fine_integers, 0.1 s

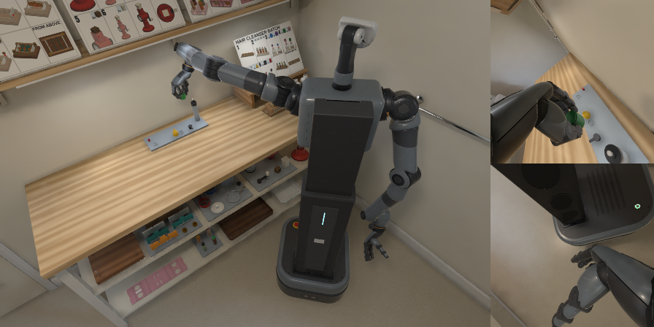R -119 -299 467, -80 -39 -46, 23 52 -82, 96, tips 17 -13 122, 29 106 123, 6 107 125, -18 107 121. L 318 784 1082, 0 1 -100, 75 -66 0, 24, tips 17 -26 123, 25 -66 124, 6 -66 124, -14 -43 56. Base. Camera -935 98 1896, 68 20 -70, 21 -97 -8
-11916,-29871,46695,-7979,-20647,9789,9600,1687,-1266,12195,2906,10597,12349,560,10690,12459,-1797,10681,12108,31842,78436,108205,-28604,-12843,-79,2383,1661,-2575,12330,2525,-6600,12420,560,-6618,12448,-1355,-4267,5613,0,0,0

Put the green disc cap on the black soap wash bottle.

-11928,-29879,46698,-7979,-20646,9787,9600,1683,-1259,12197,2905,10593,12350,560,10685,12460,-1797,10676,12109,34473,73657,108489,-27743,-14707,43,912,1761,-3675,12130,2526,-6115,12332,560,-6018,12248,-1344,-4270,5605,-1,-2,2
